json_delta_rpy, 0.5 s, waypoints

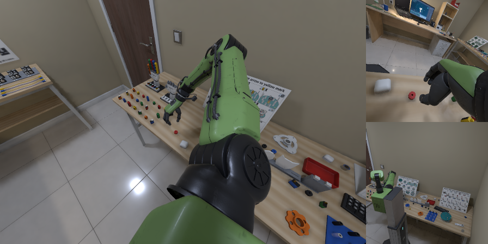R 389 -435 90, -14 14 -98, 57 82 4, 36, tips 15 21 124, 23 73 125, 6 72 125, -10 41 66. Base. Head -58 50. Camera 91 -66 647, 34 -54 -77, -85 -53 0

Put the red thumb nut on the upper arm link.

{"arm": {"position": {"x": -19.8, "y": 12.1, "z": -55.9}, "rotation": {"roll": -2.5, "pitch": -1.1, "yaw": -17.4}, "thumb": {"thumb_x": 0.1, "thumb_y": -0.4, "thumb_z": 0.0}, "index": {"index_x": 0.0, "index_y": -0.8, "index_z": 0.0}, "middle": {"middle_x": 0.0, "middle_y": 0.2, "middle_z": 0.1}, "ring": {"ring_x": 0.0, "ring_y": 0.2, "ring_z": 0.1}}, "base": {"forward": 0.1, "left": 0.0, "turn_left": 0.0}}
